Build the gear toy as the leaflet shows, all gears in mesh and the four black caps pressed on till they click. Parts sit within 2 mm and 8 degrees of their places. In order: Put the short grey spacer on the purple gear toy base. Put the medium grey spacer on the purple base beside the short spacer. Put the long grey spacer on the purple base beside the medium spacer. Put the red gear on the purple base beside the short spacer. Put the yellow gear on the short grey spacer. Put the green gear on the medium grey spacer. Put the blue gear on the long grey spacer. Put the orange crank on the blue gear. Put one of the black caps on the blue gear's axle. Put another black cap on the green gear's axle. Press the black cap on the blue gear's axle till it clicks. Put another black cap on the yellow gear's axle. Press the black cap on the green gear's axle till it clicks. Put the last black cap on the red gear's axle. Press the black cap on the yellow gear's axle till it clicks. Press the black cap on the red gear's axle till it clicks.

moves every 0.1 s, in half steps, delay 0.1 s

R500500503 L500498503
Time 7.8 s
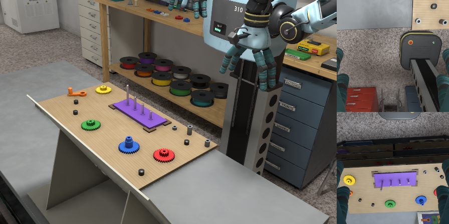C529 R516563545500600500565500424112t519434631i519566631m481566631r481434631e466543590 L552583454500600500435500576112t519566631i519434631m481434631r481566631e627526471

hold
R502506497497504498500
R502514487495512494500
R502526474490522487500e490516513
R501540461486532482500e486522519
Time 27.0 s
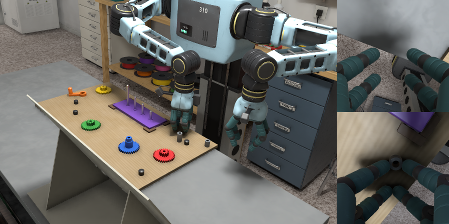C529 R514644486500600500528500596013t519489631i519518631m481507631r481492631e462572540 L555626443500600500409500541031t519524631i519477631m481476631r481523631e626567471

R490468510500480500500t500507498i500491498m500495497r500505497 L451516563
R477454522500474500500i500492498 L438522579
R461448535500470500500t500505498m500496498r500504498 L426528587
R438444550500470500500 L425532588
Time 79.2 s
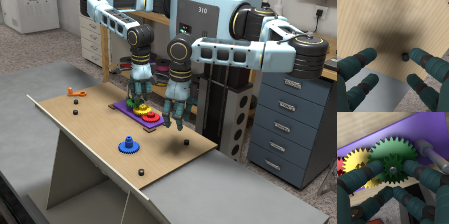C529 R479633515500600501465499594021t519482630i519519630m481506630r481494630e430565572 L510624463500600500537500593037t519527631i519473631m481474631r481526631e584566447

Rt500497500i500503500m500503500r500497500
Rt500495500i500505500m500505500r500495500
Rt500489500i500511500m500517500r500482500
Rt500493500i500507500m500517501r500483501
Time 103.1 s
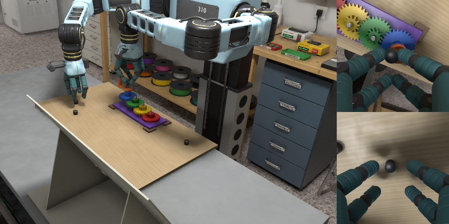C529 R419638527501600500447500585031t519477631i519524631m481523631r481476631e424570602 L469619523500600499407501537012t519512630i519485631m481493631r481506631e524564468

Lm500504498r500496498
Lt500497499
hold
hold
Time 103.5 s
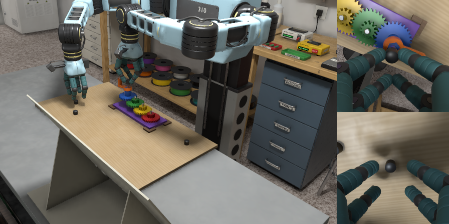C529 R419637527501600500447500585031t519477631i519524631m481523631r481476631e424570602 L468619525500600500407500538012t519513631i519484631m481493631r481506631e522565470

L503500500
hold
R504498498 L505500497
L505500497
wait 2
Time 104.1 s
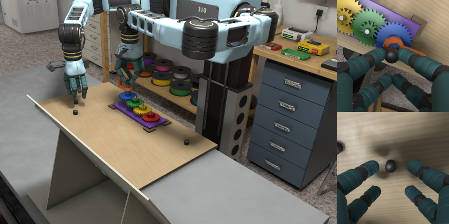C529 R420637527501600500447500585031t519477631i519524631m481523631r481476631e424570602 L469619525500600500407500538012t519513631i519484631m481493631r481506631e522565470

L503500500
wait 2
L502500501
L499500502
hold
L502500501
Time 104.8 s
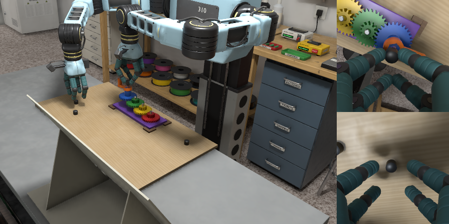C529 R420637527501600500447500585031t519477631i519524631m481523631r481476631e424570602 L468620525500600500407500538012t519513631i519484631m481493631r481506631e522565470

hold
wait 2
R515510504 L502500501
R524522509
R525528510502500501500 L503504503
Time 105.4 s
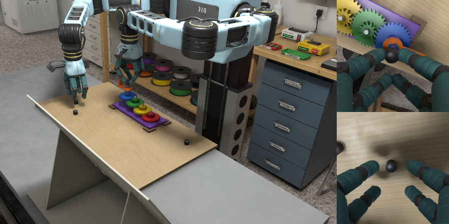C529 R420638527501600500447500585031t519477631i519524631m481523631r481476631e424570602 L468620525500600500407500538012t519513631i519484631m481493631r481506631e522565470

R518524507 L503506503
R512520505 L504508501
R507518501 L504510498
R506514499 L504510498
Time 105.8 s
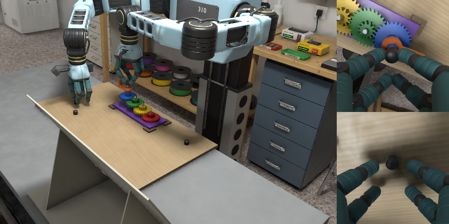C529 R423642528500600500447500585031t519477631i519524631m481523631r481476631e424572603 L468621525500600500407500538012t519513631i519484631m481493631r481506631e522566470

R504510498 L503510500
hold
L503504500
hold
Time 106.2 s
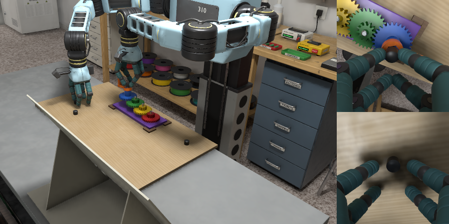C529 R423644528500600501447500585031t519477631i519524631m481524631r481476631e424572602 L468622525500600500407500538012t519513631i519484631m481493631r481506631e522566470

Rt500504501i500495500m500495500r500505500 Lt500498499i500504499m500503499r500497499
Lt500499500i500501500m500501500r500499500
R502502501t500504500i500495500m500495500 L503498500t500501500i500499500m500499500r500501500
Rt500505500i500495500m500495500r500505500 Lt500503500i500496500m500497500r500503500
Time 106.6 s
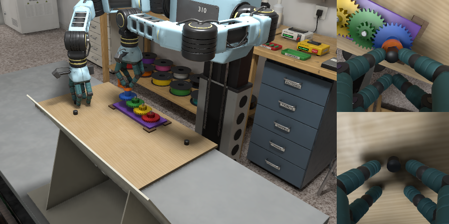C529 R423644528500600500447500585026t519479631i519521631m481521631r481479631e424572602 L468623525500600500407500538013t519513631i519484631m481493631r481506631e522566470

Rt500506500i500495500m500495500r500505500 Lt500505500i500494500m500495500r500505500
Rt500505500i500495500m500495500r500505500 Lt500508500i500493500m500489500r500512500
Rt500505500i500495500m500495500r500505500 Lt500504500i500498500
Rt500506500i500495500m500495500r500505500 Li500501500m500493500r500508500
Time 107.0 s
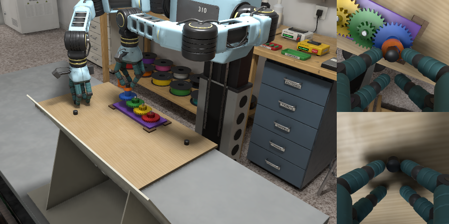C529 R423644528500600500447500585016t519484631i519516631m481516631r481485631e424572602 L468622525500600500407500538024t519519631i519479631m481487631r481512631e522566470

Rt500501500i500499500m500495500r500505500
Rm500495500r500505500 L502494501
Rm500495500r500505500 L500488500
R502504501500500500500m500495500r500505500 L500480500
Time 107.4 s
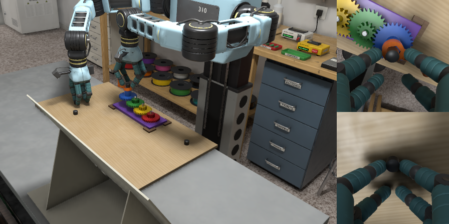C529 R423644528500600500447500585013t519485632i519515632m481510631r481490631e424572602 L468622525500600500407500538025t519520631i519480631m481481631r481520631e522566470

Rt500503499i500497499m500498499r500502499 L504474498t500495500i500505500m500505500r500495500
Rt500506498i500492497m500495497r500505497 L513476497
L519482495t500495500m500505500r500495500
Rm500495498 L522492495t500495500i500505500m500505500r500495500
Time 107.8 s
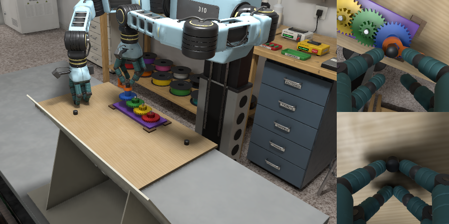C529 R423644528500600500447500585012t518486631i519514631m481507631r481494631e424572603 L469619525500600500407500538018t519517631i519483631m481484631r481517631e522565470

L518500497t500499500i500501500m500502500r500498500
L511506499t500496499i500506498m500507498r500493498
L504512501500500497500t500498500i500502500m500501500r500498500
L502514501t500497499i500504499m500504499r500496499
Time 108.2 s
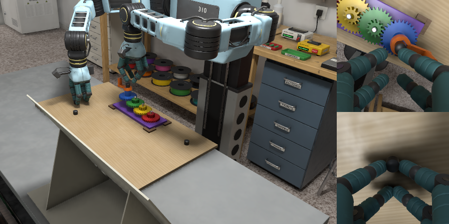C529 R423644528500600500447500585012t518486631i519514631m481507630r481494630e424572603 L471618525499600500407500538010t519513631i519487631m481488631r481512631e523565468

L499516502t500501501i500498501m500499501r500501501
L500514500500500500500t500501501i500500501
hold
Lt500503501m500499500
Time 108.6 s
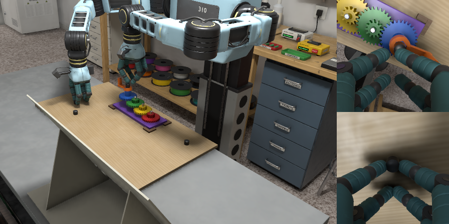C529 R423644528500600500447500585011t518486631i519514631m481507630r481494630e424572602 L471620525500600499407500538005t519509630i519488631m481490631r481510631e523565469

Lt500504502r500501500
hold
Lt500505503
L504508498
L507498498t500506503
L507490498t500513503i500494500m500494500r500506500
L499488502t500517502i500491500m500491500r500509500
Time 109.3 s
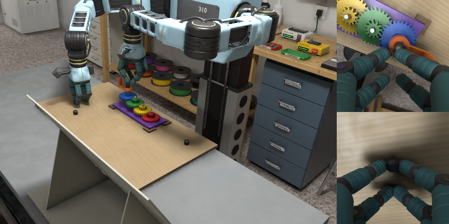C529 R423644528500600500447500585011t518486631i519514631m481507630r481494630e424572602 L471620525499600499407500538005t519510630i519489631m481489631r481512631e523565469

L489488507t500516501
L485496509t500503499
L489508507t500496499
L495518503
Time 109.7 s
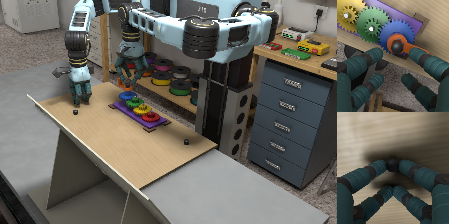C529 R423644528500600500447500585011t518486631i519514631m481507630r481494630e424572603 L470618525500600500407500538030t519526632i519481631m481481631r481520631e522564470

L499522502t500497499
L502520501
L503516500t500499500
L503510500
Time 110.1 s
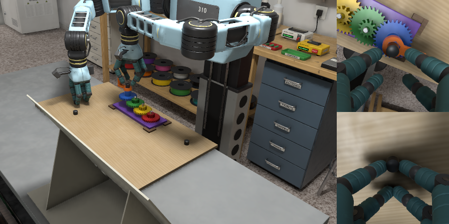C529 R423644528500600500447500585011t518486631i519514631m481507630r481494630e424572603 L469621526500600500407500538025t519521631i519480631m481480631r481520631e521566471

hold
hold
Lt500494500i500505500m500505500r500495500
hold
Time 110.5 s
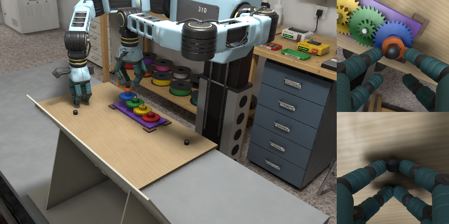C529 R423644528500600500447500585011t518486631i519514631m481507630r481494630e424572603 L469622526500600500407500538025t519521631i519480631m481480631r481520631e521566470

Lt500494500i500505500m500505500r500495500
Lt500494500i500505500m500505500r500495500
Lt500499500i500505500m500505500r500495500
Li500501500m500505500r500495500
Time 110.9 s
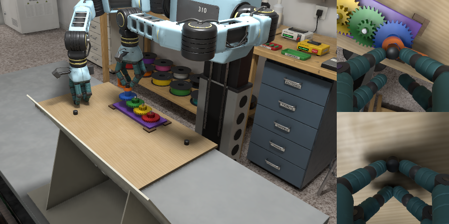C529 R423644528500600500447500585011t518486631i519514631m481507630r481494630e424572603 L469622526500600500407500538013t519514632i519485631m481485631r481515631e521566470

Li500500499m500505500r500495500
L503498500m500505500r500495500
L503496500m500505500r500495500
L503492500t500498499i500502499m500501499r500499499
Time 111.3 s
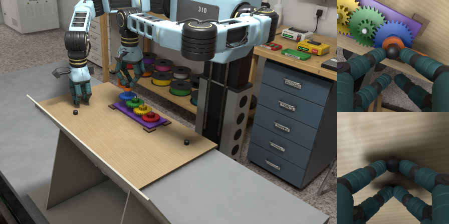C529 R423644528500600500447500585011t518486631i519514631m481507630r481494630e424572603 L469622526500600500407500538014t519515632i519484631m481491631r481509631e521566470

L503490500t500497499i500503499r500499499
hold
hold
hold
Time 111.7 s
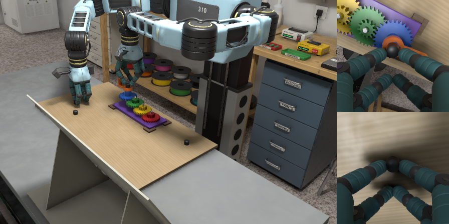C529 R423644528500600500447500585011t518486631i519514631m481507630r481494630e424572603 L469621526500600500407500538012t519514631i519485631m481492630r481507631e521566470

hold
R504498501 L501492498
R504492501 L504484495t500500499i500499500m500498501r500502500
R504478501500506500500 L513476487t500507500i500494501m500490501r500511501
R506460499500512500500 L526474475t500511501i500490501m500485501r500516501
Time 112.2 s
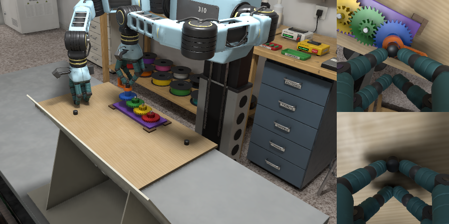C529 R423644528500600500447500585011t518486631i519514631m481507630r481494630e424572603 L469620526500600500407500538010t519512631i519486631m481492630r481508631e521565470

R514440499500518500500 L542476455m500487500
R525424495500520500500t500504499i500494499m500497499r500503499 L560484433t500505500
R549412488500520500500 L574498413
R571406483502522501500i500494498 L587510401
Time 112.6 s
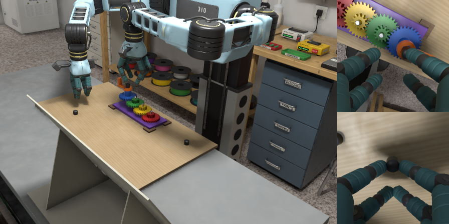C529 R425636528500600500454500589012t518486631i519514631m481507630r481494630e424570603 L474617520500600500407500538030t519523632i519477632m481478631r481522632e527564465

R594408477503520500500 L592520397
R611418475501520498500i500492497m500496498r500504498e501468454 L595524397
R626432469501520498500m500495498r500505498e504468439 L598526394
R634448466501520498500t500505498 L600526391
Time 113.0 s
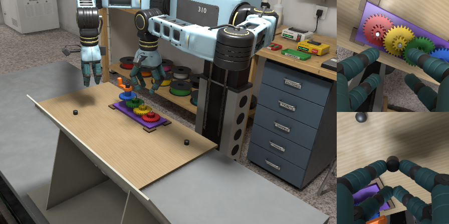C529 R437622524499600500464500593012t518486631i519514631m481507631r481494630e424565600 L487619504499600500407499538031t519524631i519476632m481476631r481523632e544565453

R641468463501522498500 L600532394
R646486464501522498500 L599536395
R646508467500520500500 L597542398
R642526472500520500500 L593546403
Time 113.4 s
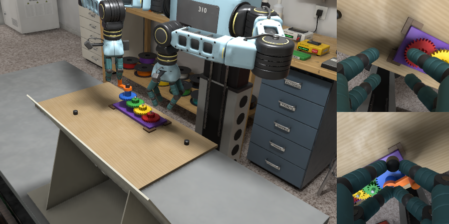C529 R458615519499600500476500597011t518487631i519514631m481507630r481494630e425561587 L502623487499600500407499538031t519524631i519476632m481476631r481523632e567567447

R616544479498520499500 L581548411
R587554486500520497500 L565550427
R551552495500520497500 L545548449
R524544499498520499500 L528540469
